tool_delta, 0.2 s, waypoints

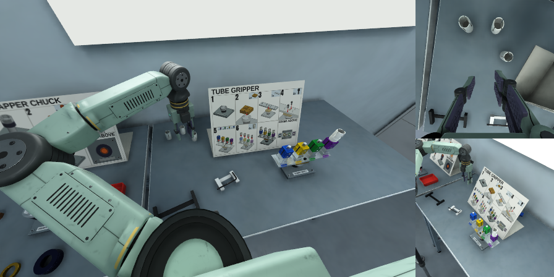R -98 427 411, 0 100 0, 85 0 53, 40. Base. Head -12 48. Camera 538, 0 74 67, 100 0 0

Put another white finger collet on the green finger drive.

R530529514499501499500 B500500500 E500500
